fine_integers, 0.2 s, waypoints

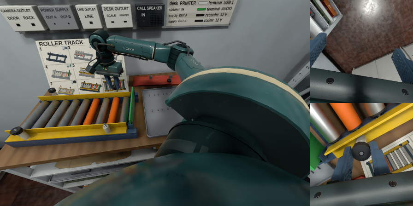R 504 -337 106, 0 0 -100, 93 36 0, 29. L 433 341 256, 0 0 -100, 0 100 0, 110. Base. Head -56 45. Camera 75 -67 453, 40 -58 -71, -83 -56 0
50399,-33678,10612,17705,25942,6,2885,43304,34069,25649,32,31405,-24,11000,0,0,0,-9706,7857

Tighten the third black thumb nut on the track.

50382,-33698,10533,23113,21264,3,1559,43292,34033,25674,28,31405,-20,11000,6,13,2,-9678,7856
